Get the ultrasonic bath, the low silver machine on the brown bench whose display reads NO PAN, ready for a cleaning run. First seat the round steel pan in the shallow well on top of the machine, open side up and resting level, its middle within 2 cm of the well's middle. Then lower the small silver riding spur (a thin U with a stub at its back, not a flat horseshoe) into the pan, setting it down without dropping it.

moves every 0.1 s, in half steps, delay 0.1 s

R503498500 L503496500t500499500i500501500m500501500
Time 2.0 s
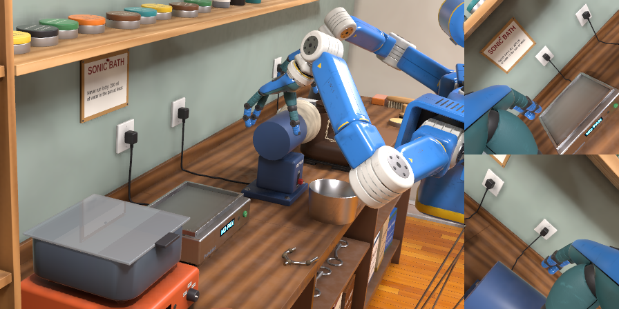C518 R558611761500600500413500548096t515488623i521606624m504606625e638588804 L533610646500600500587500452096t515512623i521394624m504394625e583611574

L509502508503506500500t500489501i500512501m500512500
L517510522504516502500i500513501
L527518537507526502500t500486501i500513501m500512500
R504496502 L533522548510532503500t500487500i500512500m500512500
L537528553514536502500t500487500i500511500m500512500
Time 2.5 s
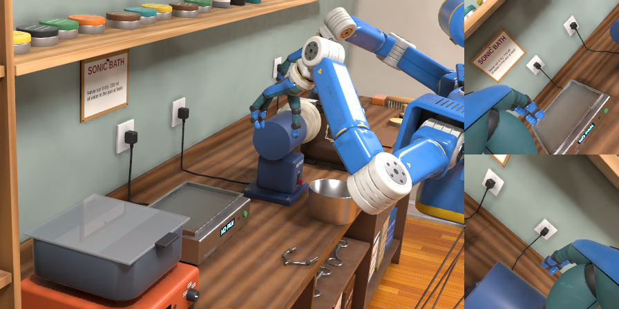C518 R558611761500600500413500548096t515488623i521606624m504606625e638588804 L537613652499600505579503439072t515496625i521411626m504409625e582617574

L538528554514538502500t500488500i500510500m500512500
L538528554514540502500t500488500i500511500m500512500
L538528554512540503500t500490500i500512500m500512500
L538530554512538503500t500491500i500512500m500512500
L538530554512538503500t500492500i500506500m500505500
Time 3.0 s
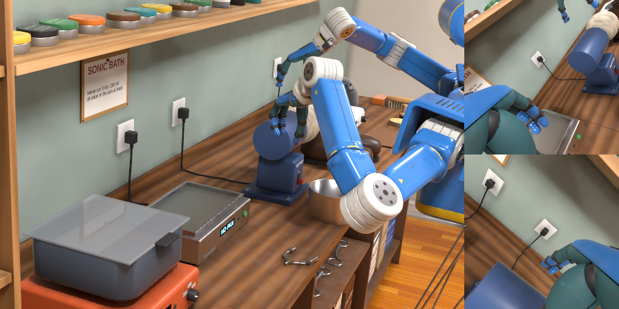C518 R558611761500600500413500548096t515488623i521606624m504606625e638588804 L545621665501599515556512418039t515481624i521427626m504426625e580627577

L538530554514538502500t500497500i500504500m500505500
L536530555514540502500t500497500m500502500
L538530557514540502500t500498499i500503499
L536528555512538503500t500493498i500505498m500503499
L536528555512538503500t500499500i500499500m500501500
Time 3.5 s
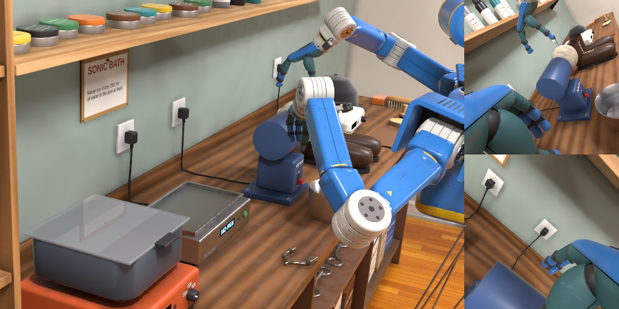C518 R558611761500600500413500548096t515488623i521606624m504606625e638588804 L555630681506596526522524405025t515473624i521435625m504433625e577640585

L536528555512538503500
L536530555514538502500i500497501m500499500
L536530555514540502500m500499500
L535530554512540503500
L536528555512538503500
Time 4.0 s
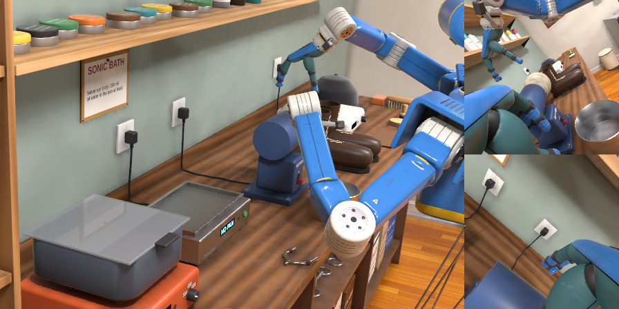C518 R558611761500600500413500548096t515488623i521606624m504606625e638588804 L564638695515593533488535407026t515474624i521433625m504433625e574650596

L536530555512538503500
L536532555514538502500
L536538555512538503500
L536548555512538503500
L534564552512536503500
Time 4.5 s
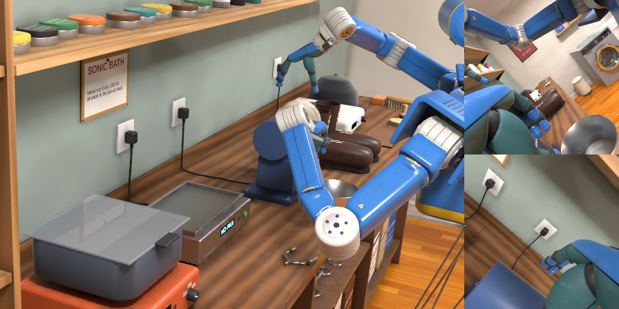C518 R558611761500600500413500548096t515488623i521606624m504606625e638588804 L573648709524590537458544421026t515474624i521433625m504433625e571660610

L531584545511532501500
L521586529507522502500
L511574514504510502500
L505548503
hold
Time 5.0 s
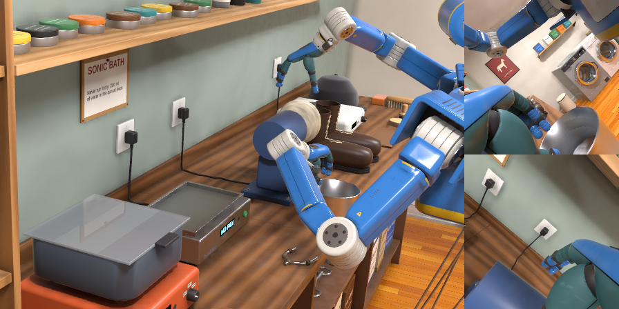C518 R558611761500600500413500548096t515488623i521606624m504606625e638588804 L577667716530588537445548431026t515474624i521433625m504433625e577669616

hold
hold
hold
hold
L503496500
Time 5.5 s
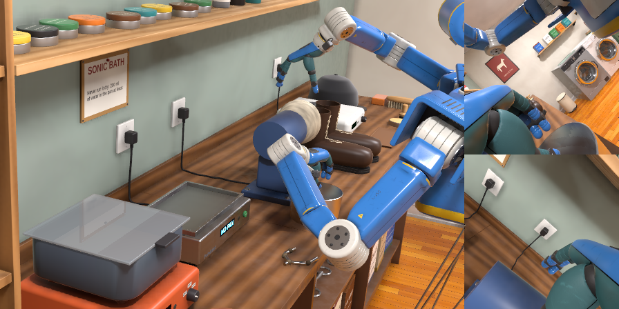C518 R558611761500600500413500548096t515488623i521606624m504606625e638588804 L577667716530588538445548431026t515474624i521433625m504433625e578669616

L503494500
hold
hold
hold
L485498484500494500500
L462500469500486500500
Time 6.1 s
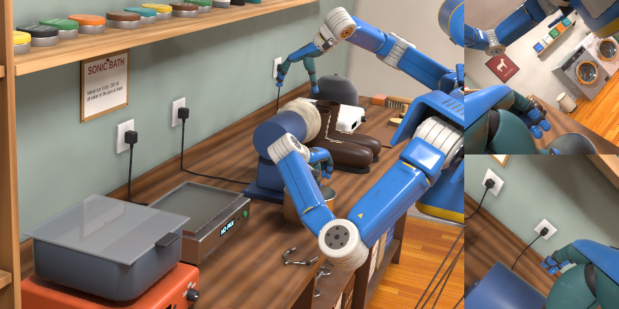C518 R558611761500600500413500548096t515488623i521606624m504606625e638588804 L577667716530588538446548431026t515474624i521433625m504433625e577669616

L441504452500476500500
L434508446500472500500
L447526456500478500500
L469544474500488500500
L488556489498494501500
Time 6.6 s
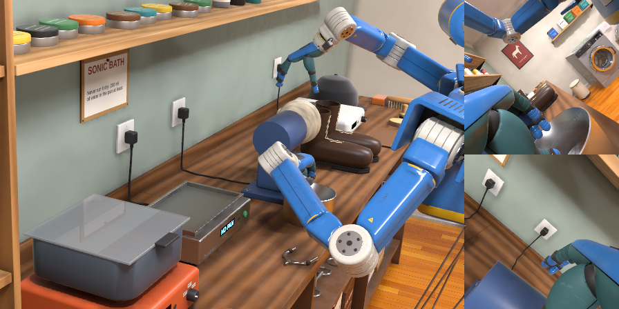C518 R558611761500600500413500548096t515488623i521606624m504606625e638588804 L563671705522588543459548422026t515474624i521433625m504433625e584668605

L498558497
L503552500
L503544500
L503526500
hold
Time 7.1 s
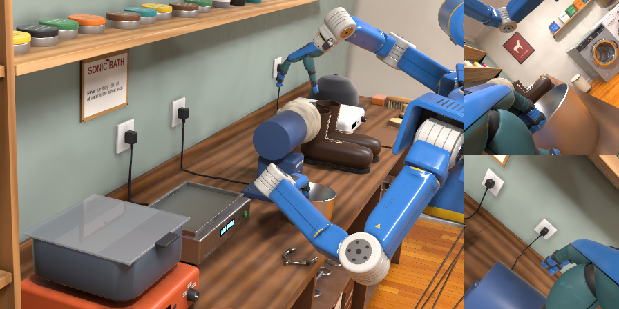C518 R558611761500600500413500548096t515488623i521606624m504606625e638588804 L562684704521588542461548421026t515474624i521433625m504433625e588672605

hold
hold
Lt500495500i500505500m500505500
hold
Lt500495500i500505500m500505500
Lt500496500i500506500m500505500
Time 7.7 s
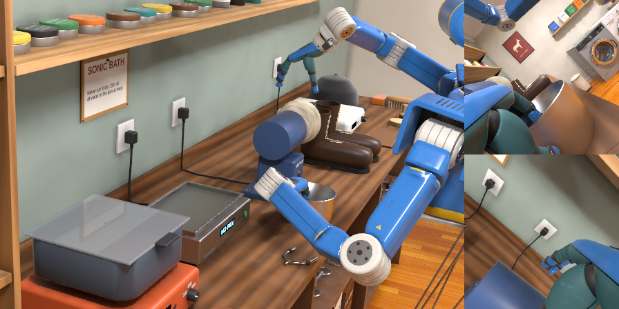C518 R558611761500600500413500548096t515488623i521606624m504606625e638588804 L562685705521588542461547421017t515469624i521437625m504437625e588672605

Lt500496500i500505500m500505500
Lt500496500i500506500m500505500
Lt500496500i500506500m500505500
Lt500496500i500506500m500505500
Lt500495500i500506500m500505500
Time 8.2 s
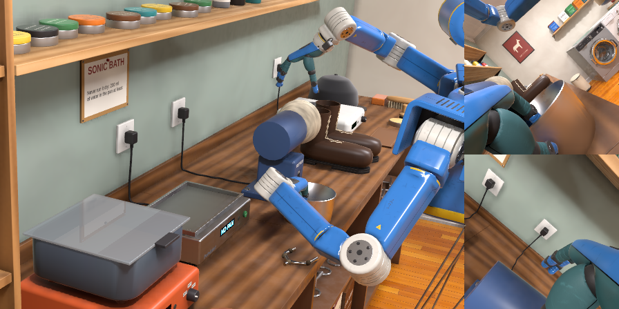C518 R558611761500600500413500548096t515488623i521606624m504606625e638588804 L562685705521588542461547421004t515464624i521446626m504445626e588672605

Lt500495500i500502500m500505500
Lt500494498i499506498m500501499
Lt502483493i499513494m500503497
Lt503473488i498519491m501507495
Lt504472486m501509495
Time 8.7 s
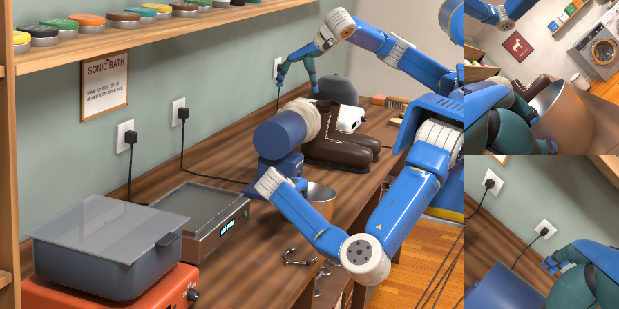C518 R558611761500600500413500548096t515488623i521606624m504606625e638588804 L562685705521588542461547421000t515462624i522449625m504446625e588672605

Lt503473487i497517492
L503492500i497517492m500510495
L503468500
L502438499t504474488
L498408497503498500500
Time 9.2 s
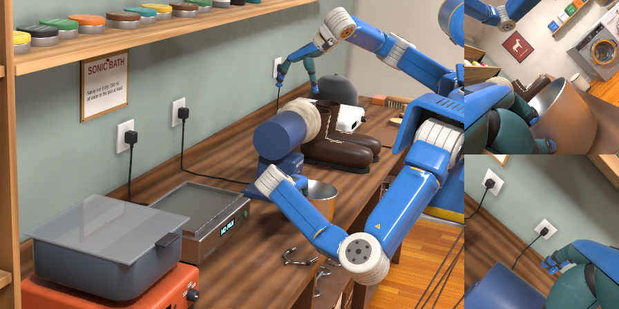C518 R558611761500600500413500548096t515488623i521606624m504606625e638588804 L562681705521588542460547421000t514461624i520449625m505447625e588671604

L493392488504494499500
L478394469503486498500
L463406450502478499500
L448434432502468499500
L438458422502464499500
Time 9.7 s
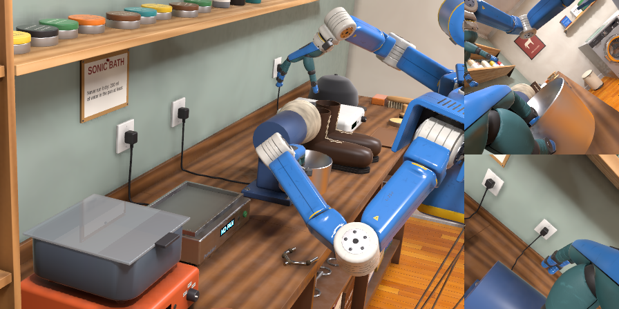C518 R558611761500600500413500548096t515488623i521606624m504606625e638588804 L555658697516588545470548417000t515461624i520449625m505447625e582663600

L431474417502460499500
L429482418502460499500
L426488423500460500500
L422490432500460500500
L415492442501458502500
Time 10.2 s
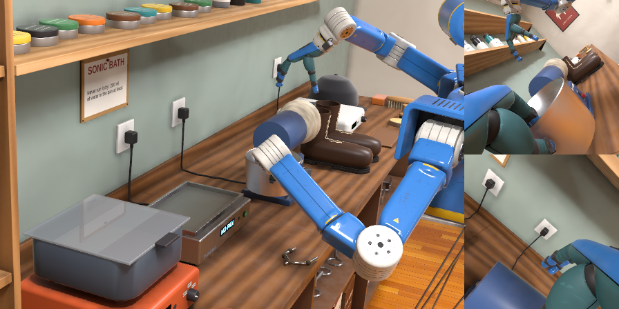C518 R558611761500600500413500548096t515488623i521606624m504606625e638588804 L536653677501588548501548412000t515461624i520449625m505447625e589659587

L411494453501460502500
L401498466500460500500
L396500478500460500500
L394502490501460502500
L401506495500464503500
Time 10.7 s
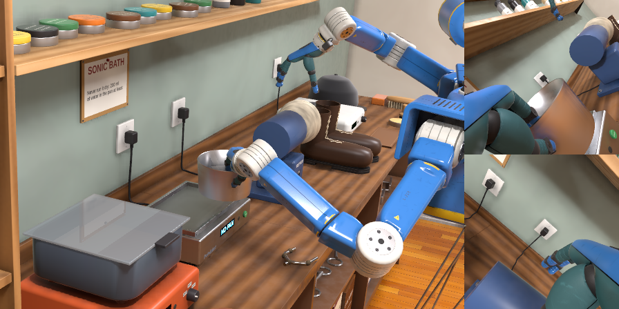C518 R558611761500600500413500548096t515488623i521606624m504606625e638588804 L508654667483588545534548419000t515461624i520449625m505447625e587656587

L425516499500472503500
L454522501501482502500
L481516502501492502500
hold
hold
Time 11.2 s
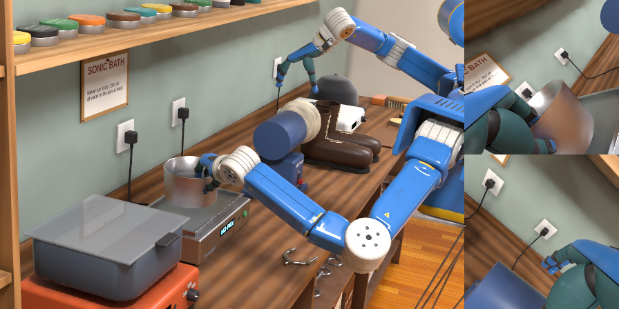C518 R558611761500600500413500548096t515488623i521606624m504606625e638588804 L495658666477588542545548424000t515461624i520449625m505447625e583656590

hold
hold
hold
L505494503
hold
hold
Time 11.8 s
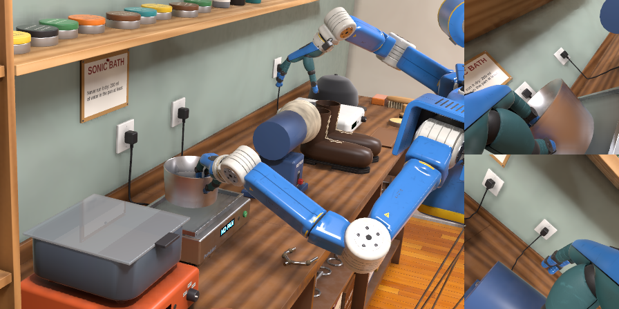C518 R558611761500600500413500548096t515488623i521606624m504606625e638588804 L496658666476588542545548424000t515461624i520449625m505447625e583656590

hold
L502504503496500501500
L501516507493500501500t505473488m500508496
L501522507493500501500
L502524506496500501500
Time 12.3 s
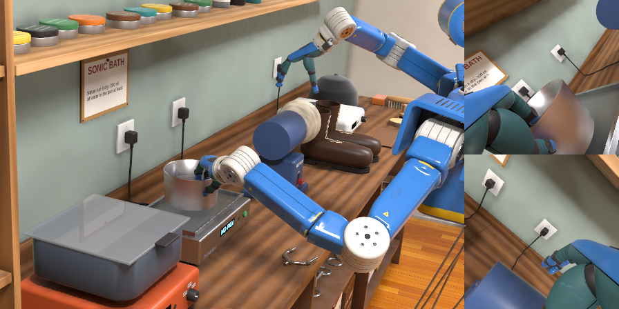C518 R558611761500600500413500548096t515488623i521606624m504606625e638588804 L495661667477589539545545423000t515461624i520449625m504447625e583656591

L504524502
L504520499
L504510499
hold
hold
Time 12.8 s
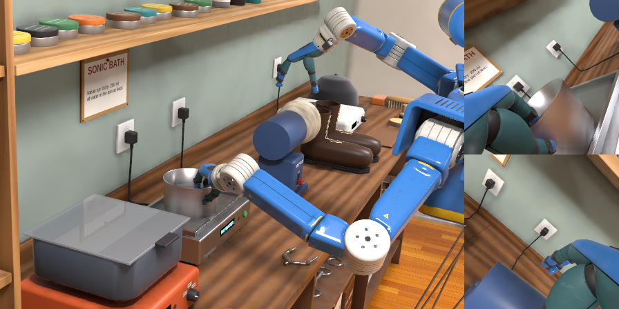C518 R558611761500600500413500548096t515488623i521606624m504606625e638588804 L495666667476590537545544422000t515461624i520449625m504447625e584658591

hold
L503496500
L503496500
hold
hold
L503494500
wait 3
Lt505475489i499517492
L503496500t502487496i500508497m500504498
L503496500500500500500t499500500i499500500m500499500
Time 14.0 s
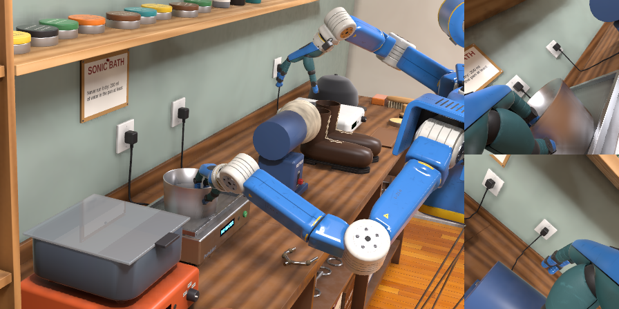C518 R558611761500600500413500548096t515488623i521606624m504606625e638588804 L495666667477590537545544422000t515461624i522449625m504447625e584658591

Lt499502500i499498500m500498500
Lt500504499i500495500m500496499
Lt500510499i500487500m500492499
Lt501511500i500485500m500489500
Lt500506501i500491500m500492501
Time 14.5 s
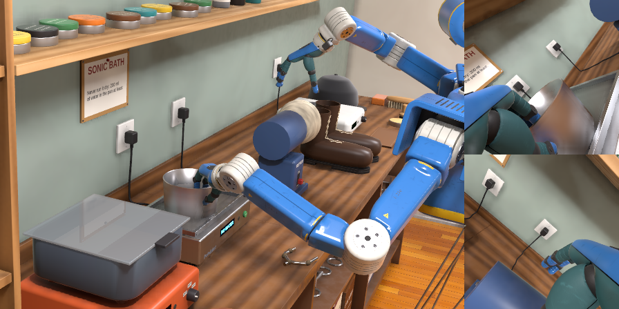C518 R558611761500600500413500548096t515488623i521606624m504606625e638588804 L495666667477590537545544422008t515466624i521443625m504443624e584657591

hold
L504480502
L504456502t500499500
L514430499496500498500
L533416494491498495500
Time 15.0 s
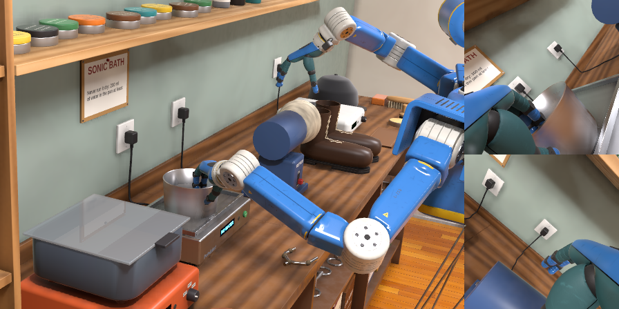C518 R558611761500600500413500548096t515488623i521606624m504606625e638588804 L496661667477590537545543422023t515472625i521434625m504435625e582654590

L554426490487498490500
L565454489486500488500
L552480492488500492500
L527492496493500495500
hold
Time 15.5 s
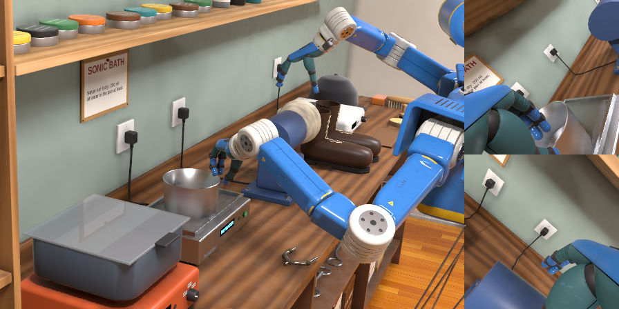C518 R558611761500600500413500548096t515488623i521606624m504606625e638588804 L507649665483595528548533419023t515472624i521434625m504435625e582646584

hold
hold
hold
hold
Lt500501501i500498501m500501499
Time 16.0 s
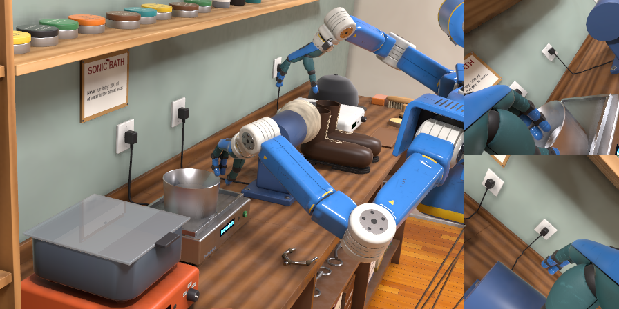C518 R558611761500600500413500548096t515488623i521606624m504606625e638588804 L508649664484595527549531418023t515472624i521434625m504435625e582646583

Lt500511502i499487503m500510492
Lt500525502i497475502m501519476
Lt500534499i495466498m502521463
Lt501529496i496473495m502511460
Lt500518496
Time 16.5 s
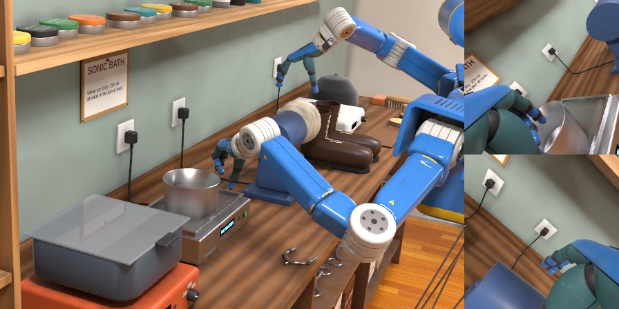C518 R558611761500600500413500548096t515488623i521606624m504606625e638588804 L508649664484595527549531418055t515500626i517404627m505457594e582646583

Li499494498
Lt500503499m500499496
Lm500500498
hold
L507498499500502500500t500490501i500506501
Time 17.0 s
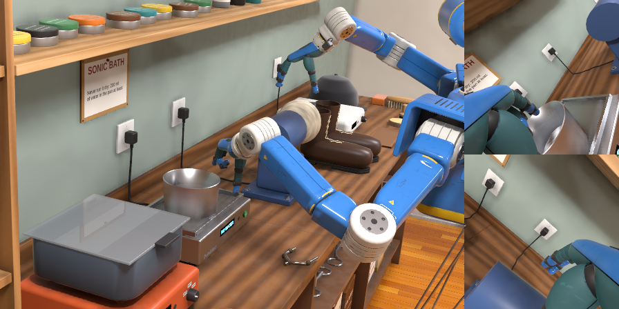C518 R558611761500600500413500548096t515488623i521606624m504606625e638588804 L508649664484595527549531418072t515512623i515395624m506456574e582646583

L527506492497506500500t500484500i500511501
L552518484493514498500t500484497i500513501
L577528474489520499500t500487491i500513493
L594534471488526497500t500487484i499513487
L603538466486528496500t500489486i500512483
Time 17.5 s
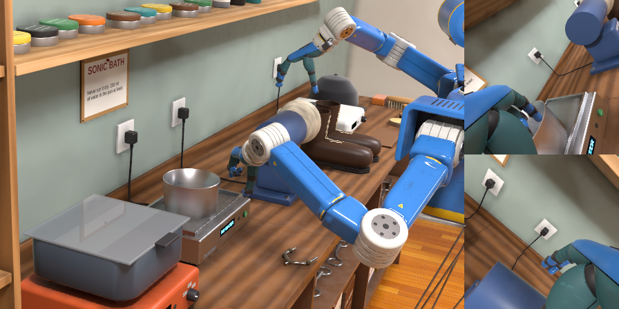C518 R558611761500600500413500548096t515488623i521606624m504606625e638588804 L519654660487596523540526412042t516492618i516413622m506457574e588647580

L605540468485528497500t501488491i501510489
L602544467483528495500t501489497i502510495
L599552470483530495500t501494499i502510499
L590564472483532495500t500498499i501506499
L580578475483532495500i500505500
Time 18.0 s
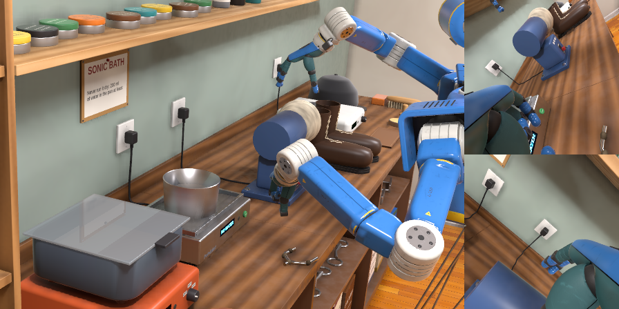C518 R558611761500600500413500548096t515488623i521606624m504606625e638588804 L546668651495599511514512402018t517476607i517431608m506457574e607649571

L563588483485530494500
L547594488486526496500t500498500
L526586494488520497500t500496501
L512566498490516497500t500499500i500502499
L503534500t501497499i501504498m500500498
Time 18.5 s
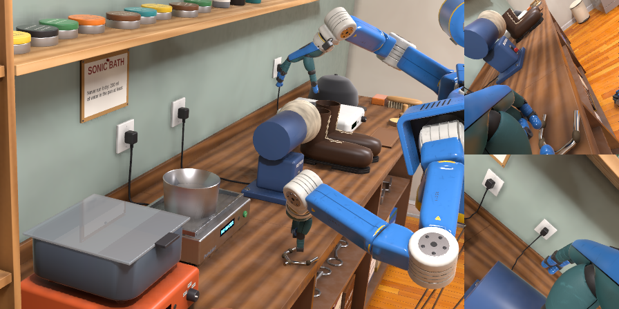C518 R558611761500600500413500548096t515488623i521606624m504606625e638588804 L556690648500600501494501400014t517474607i517434608m506457574e612652571

L503510500t501499500i500500499m500499500
Li500498500m500500501
Lm500500501
Li500499501
L500508500
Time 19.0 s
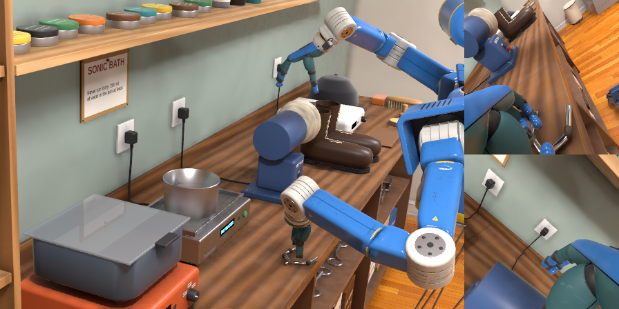C518 R558611761500600500413500548096t515488623i521606624m504606625e638588804 L556692648500600500493500400013t518473607i518433607m506456574e612652571

L500526500501502502500
L501536502
L501530502500502500500
L501522502
L503516500
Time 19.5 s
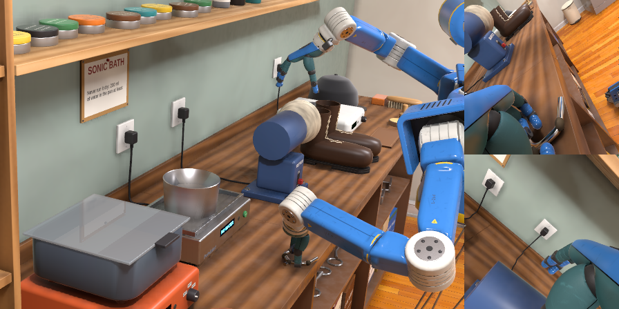C518 R558611761500600500413500548096t515488623i521606624m504606625e638588804 L556699648500600500491500400013t518473607i518433608m506457574e613654572

L503510500
hold
hold
hold
Lt500495500i500505501
hold
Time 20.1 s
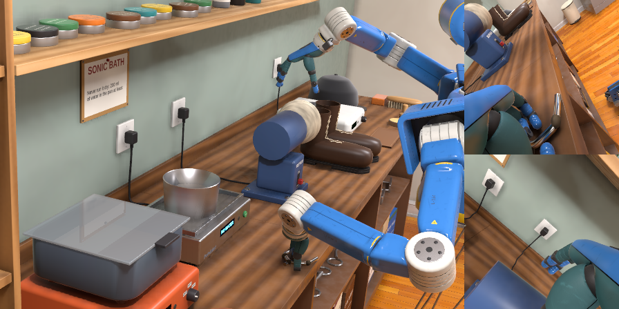C518 R558611761500600500413500548096t515488623i521606624m504606625e638588804 L556701648500600500491500400013t518473607i518434607m506457574e613655572

L503498500i500505500
Li501505500
L502498499t500498500i501505500
Li501505500
L502496499t500497500i500505500
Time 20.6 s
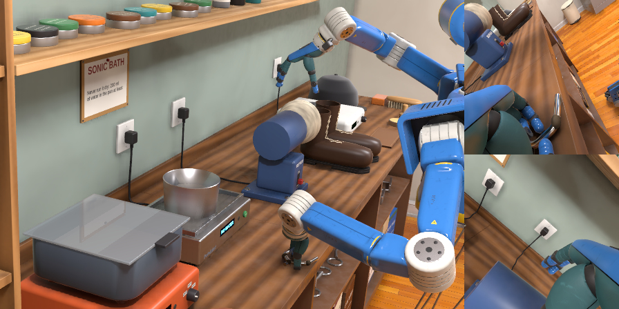C518 R558611761500600500413500548096t515488623i521606624m504606625e638588804 L556701648500600500491500400003t518467607i519442608m506457574e613655572

Lt500497500i500505501
L503498500t500496500i499500500
Lt500498498i500502498
Lt501494496i502506496m500500497
Lt501492494i502509494
Lm500500497
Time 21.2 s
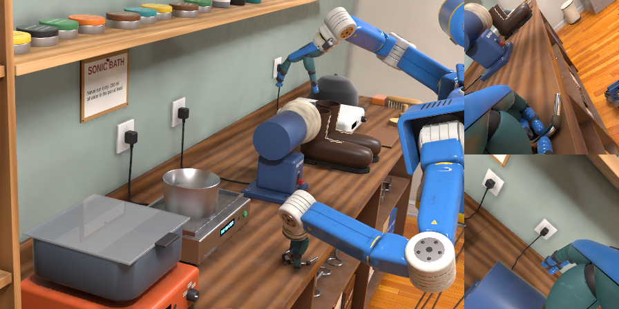C518 R558611761500600500413500548096t515488623i521606624m504606625e638588804 L556701648500600500491500400000t518465606i519444607m506457573e613655572

Lt501491496i501509495m500500497
Lm500500497
Lm500500497
L503488500m500500497
L503472500498500501500
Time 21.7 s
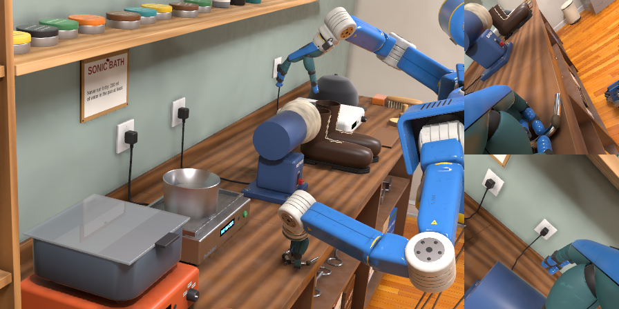C518 R558611761500600500413500548096t515488623i521606624m504606625e638588804 L556700648500600500491500400000t518464605i519445607m507456568e613655572

L503446500498496501500m500500497
L503422500500492500500
L503402500500486500500
L503388500500484500500i502510494m500499498
L500382503500482500500
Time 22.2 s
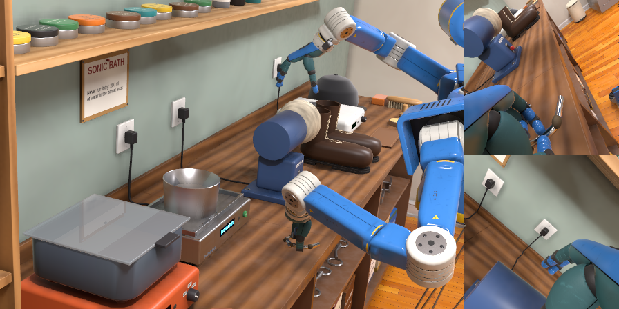C518 R558611761500600500413500548096t515488623i521606624m504606625e638588804 L556683648500600500498500400000t518464605i519445608m507456565e611648569

L492380506500480500500
L473386514497478500500
L450398524494478499500
L428418535493478498500
L413438541493478498500
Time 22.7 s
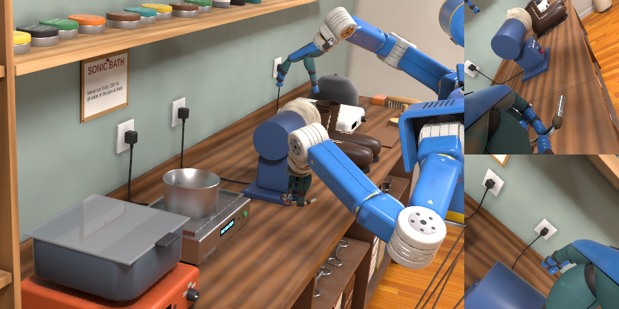C518 R558611761500600500413500549096t515488623i521606624m504606625e638588804 L550658650500600498514498401000t518464605i519445608m507455563e600638569

L402458547493478498500
L398472548492478499500
L395484548492480499500e412470566
L393490549492482499500e413498580
L393494552492482499500
